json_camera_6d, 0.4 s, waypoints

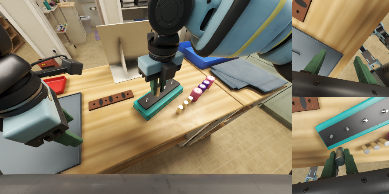R 39 -25 331, 0 64 77, 87 -38 31, 19. L -184 80 240, 0 63 77, 66 58 -47, 66. Base. Head 0 51. Camera 381, 0 -63 -77
{"right": {"position": [0.039, -0.025, 0.331], "rotation": [-0.488, -0.671, 0.558, 0.873, -0.376, 0.312], "gripper": 0.019}, "left": {"position": [-0.184, 0.080, 0.240], "rotation": [0.750, -0.511, 0.419, 0.661, 0.581, -0.475], "gripper": 0.066}, "base": [0.000, 0.000, 0.000], "head": [0.000, 0.885]}

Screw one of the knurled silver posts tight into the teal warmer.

{"right": {"position": [0.006, -0.036, 0.339], "rotation": [-0.777, -0.487, 0.399, 0.630, -0.599, 0.495], "gripper": 0.013}, "left": {"position": [-0.184, 0.080, 0.239], "rotation": [0.750, -0.512, 0.419, 0.661, 0.581, -0.475], "gripper": 0.066}, "base": [0.000, 0.000, 0.000], "head": [0.000, 0.884]}
